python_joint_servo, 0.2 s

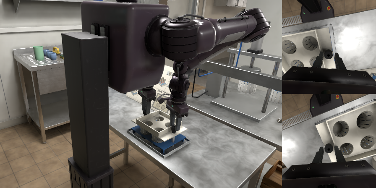R joints 99 14 -133 124 -50 -13 -154, 288 -72 980, 0 0 -100, 25 97 1, 35. L joints 72 41 -106 126 -75 -27 158, 286 129 980, 0 0 -100, 25 97 0, 35. Torso joints 909. Base. Camera -412 -619 1501, 61 69 -39, 76 -65 4
right.servo_j([1.736, 0.242, -2.316, 2.156, -0.875, -0.230, -2.687])
right.gripper.move(0.035)
left.servo_j([1.265, 0.715, -1.847, 2.192, -1.306, -0.468, 2.761])
left.gripper.move(0.035)
torso.move(0.909)
base.move(0.000, 0.000, 0.000)

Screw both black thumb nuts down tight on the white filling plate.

right.servo_j([1.735, 0.243, -2.316, 2.152, -0.876, -0.228, -2.682])
right.gripper.move(0.022)
left.servo_j([1.265, 0.713, -1.846, 2.192, -1.308, -0.465, 2.763])
left.gripper.move(0.021)
